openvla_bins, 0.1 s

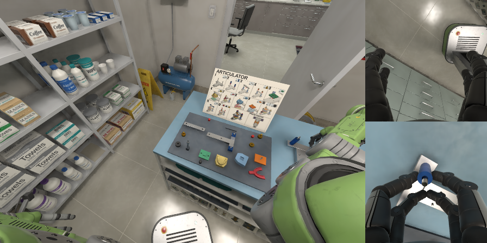R 713 139 709, 3 63 77, 9 77 -64, 16, tips 18 -17 146, 18 15 146, -18 7 146, -18 -6 146. L -485 381 477, 0 64 77, 98 -13 11, 126, tips 18 74 147, 18 -74 147, -18 -74 147, -18 74 147. Base. Head -10 50. Camera 697, 0 -64 -77

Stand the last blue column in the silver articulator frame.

128 128 128 128 128 128 36 128 127 128 128 129 128 128 129 128 128 127 128 128 128 128 128 128 128 255 128 128 128 128 128 128 128 128 128 128 128 128 128 128 128 128 128
